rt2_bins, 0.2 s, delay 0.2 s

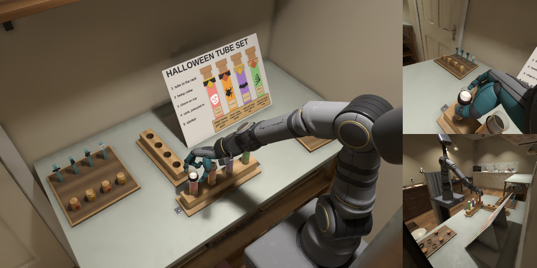R 417 180 147, -12 48 -87, 97 26 1, 28, tips 13 11 104, 13 67 105, 5 37 60. Base. Camera -69 493 960, 55 -39 -74, -57 -82 0

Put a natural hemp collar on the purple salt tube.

0 129 128 142 128 128 128 164 128 128 128 128 128 128 128 128 128 128 128 128
